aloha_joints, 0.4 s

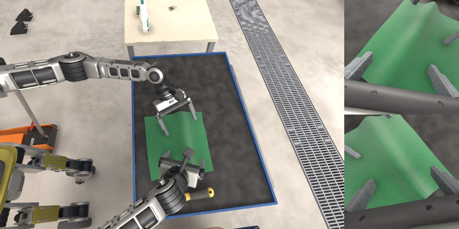R joints 89 10 -90 38 -65 54 -51, 680 -15 26, 34 58 -74, 92 -38 13, 110. L joints 80 20 -64 43 95 -66 124, 681 114 27, 34 -58 -74, -92 -38 -13, 110. Torso joints 396. Camera 592 -163 648, 9 46 -89, 99 -11 4
[1.396, 0.351, -1.111, 0.742, 1.663, -1.157, 2.160, 1.00, 1.556, 0.170, -1.573, 0.660, -1.129, 0.950, -0.887, 1.00, 0.396]

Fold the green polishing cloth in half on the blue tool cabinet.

[1.441, 0.375, -1.137, 0.831, 1.632, -1.254, 2.183, 0.95, 1.621, 0.189, -1.603, 0.744, -1.157, 1.029, -0.868, 0.94, 0.396]
